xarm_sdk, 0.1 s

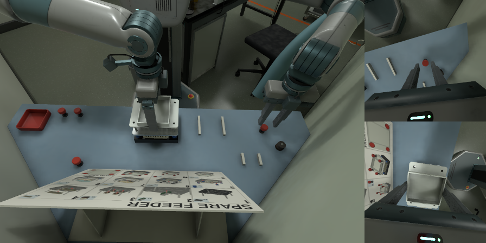R 568 40 110, 0 0 -100, -100 0 0, 113. L 566 424 64, 0 0 -100, 12 99 0, 39. Base. Camera 921 121 578, -56 1 -83, -1 100 2
right.set_servo_cartesian([568.4, 40.5, 109.6, 179.8, 0.0, -90.0])
right.set_gripper_position(753)
left.set_servo_cartesian([566.1, 424.0, 64.2, 179.8, 0.0, 172.9])
left.set_gripper_position(258)
base.move(0.0, 0.0, 0.0)

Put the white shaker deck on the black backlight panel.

right.set_servo_cartesian([568.6, 40.8, 86.8, 179.8, 0.1, -90.0])
right.set_gripper_position(686)
left.set_servo_cartesian([566.1, 423.9, 64.2, 179.8, 0.0, 172.9])
